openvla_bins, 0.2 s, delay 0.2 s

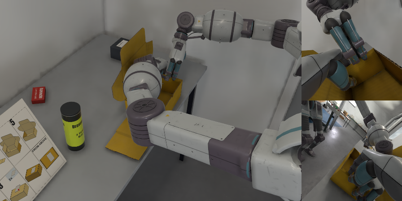R 106 -120 1532, -20 80 56, -30 50 -81, 0, tips 21 48 153, 30 69 155, 6 65 154. L 41 -104 1592, -2 55 83, -40 76 -51, 6, tips 20 -36 153, 30 -62 153, 5 -63 155. Base. Camera 1810, 4 -76 -65

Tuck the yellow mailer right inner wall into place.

128 131 131 128 128 128 1 128 128 128 128 128 128 128 128 128 128 128 128 128 128 128 0 128 128 128 128 128 128 128 128 128 128 128 128
